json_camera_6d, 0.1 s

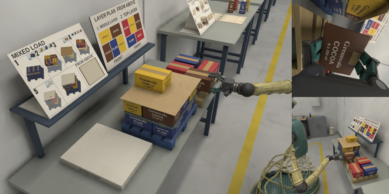R 411 -97 1681, -88 -23 42, -4 -83 -55, 92. Base. Camera 1040, 0 -83 -56
{"arm": {"position": [0.411, -0.097, 1.681], "rotation": [-0.477, 0.498, -0.725, -0.037, -0.835, -0.549], "gripper": 0.092}, "base": [0.000, 0.000, 0.000]}

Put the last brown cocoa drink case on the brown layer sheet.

{"arm": {"position": [0.404, -0.141, 1.639], "rotation": [-0.474, 0.496, -0.728, 0.011, -0.823, -0.568], "gripper": 0.067}, "base": [0.000, 0.000, 0.000]}
